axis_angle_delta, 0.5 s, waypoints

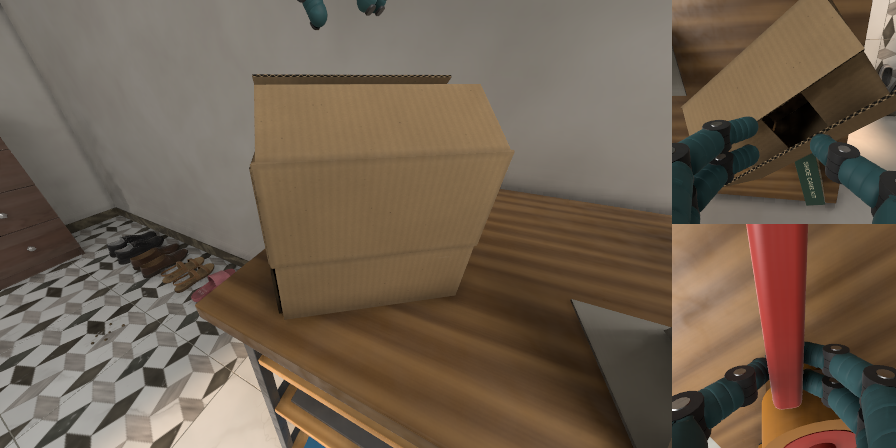R 381 -667 90, 2 0 -100, 84 54 2, 16, tips 0 -16 145, 12 16 146, -12 17 147. L 471 -25 315, 6 -16 -99, 56 82 -10, 37, tips 0 28 145, 12 -27 147, -12 -26 146. Base. Head -3 32. Camera 198 -5 255, 85 -4 -53, -5 -100 0

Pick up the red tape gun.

right position: 0.4 2.1 3.0; rotation: 0.57 0.20 -0.80 13.9; gripper: 0.1; thumb: 0.0 2.6 -1.3; index: 0.0 -2.2 -1.0; middle: 0.0 -2.4 -1.1
left position: 0.0 0.0 0.0; gripper: 3.8; thumb: 0.0 0.0 0.0; index: 0.0 0.0 0.0; middle: 0.0 0.0 0.0
base: 0.0 0.0 0.0
